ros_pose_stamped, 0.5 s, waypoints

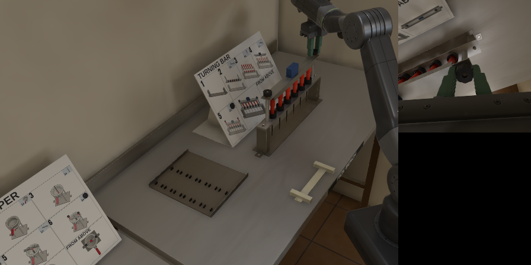R 731 0 233, 0 0 -100, 36 -93 0, 27. Base. Camera -614 655 962, 80 -11 -59, -20 -98 -9
pose: {position: {x: 0.7313, y: 0.0001, z: 0.2327}, orientation: {x: -0.983, y: -0.183, z: 0.002, w: 0.001}}
gripper: {position: 0.0268}
base: {forward: 0.0000, left: 0.0000, turn_left: 0.000}

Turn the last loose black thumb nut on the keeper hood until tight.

pose: {position: {x: 0.7312, y: 0.0011, z: 0.2325}, orientation: {x: -0.983, y: -0.183, z: 0.002, w: 0.001}}
gripper: {position: 0.0388}
